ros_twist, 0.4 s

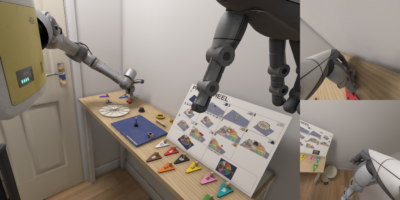R 515 -332 439, 0 0 -100, 100 0 0, 104, tips 9 -10 133, 25 112 135, 7 113 135, -11 113 131. L 446 746 11, 0 0 -100, -1 -100 0, 14, tips 16 -30 122, 18 -71 123, 7 -48 68, -11 -47 60. Base. Camera 359 -525 519, 17 91 -38, 99 -16 5

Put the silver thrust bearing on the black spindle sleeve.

right_twist: {linear: {x: 0.000, y: 0.000, z: 0.000}, angular: {x: 0.00, y: 0.00, z: 0.00}}
right_gripper: {position: 0.104}
right_thumb: {thumb_x: 0.000, thumb_y: 0.000, thumb_z: 0.000}
right_index: {index_x: 0.000, index_y: 0.000, index_z: 0.000}
right_middle: {middle_x: 0.000, middle_y: 0.000, middle_z: 0.000}
right_ring: {ring_x: 0.000, ring_y: 0.000, ring_z: 0.000}
left_twist: {linear: {x: 0.002, y: -0.004, z: 0.081}, angular: {x: 0.00, y: 0.00, z: -0.10}}
left_gripper: {position: 0.000}
left_thumb: {thumb_x: 0.000, thumb_y: 0.000, thumb_z: 0.000}
left_index: {index_x: 0.000, index_y: 0.000, index_z: 0.000}
left_middle: {middle_x: 0.000, middle_y: 0.000, middle_z: 0.000}
left_ring: {ring_x: 0.000, ring_y: 0.000, ring_z: 0.000}
cmd_vel: {linear: {x: 0.000, y: 0.000}, angular: {z: 0.000}}
